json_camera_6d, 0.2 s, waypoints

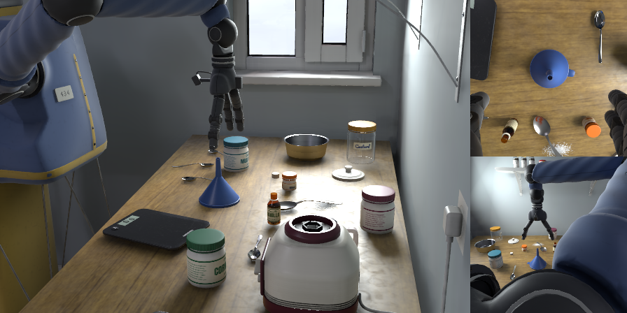R -27 -64 1588, 2 95 31, 31 -30 90, 152, tips 0 -92 177, 15 90 178, -15 90 178. Base. Camera 618, -2 -95 -30
{"arm": {"position": [-0.027, -0.064, 1.588], "rotation": [-0.952, -0.076, 0.297, 0.306, -0.296, 0.905], "gripper": 0.152, "thumb": [0.000, -0.092, 0.177], "index": [0.015, 0.090, 0.178], "middle": [-0.015, 0.090, 0.178]}, "base": [0.000, 0.000, 0.000]}

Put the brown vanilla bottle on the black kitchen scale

{"arm": {"position": [-0.017, -0.056, 1.575], "rotation": [-0.951, -0.049, 0.305, 0.306, -0.297, 0.905], "gripper": 0.145, "thumb": [0.000, -0.082, 0.177], "index": [0.015, 0.081, 0.178], "middle": [-0.015, 0.081, 0.178]}, "base": [0.000, 0.000, 0.000]}
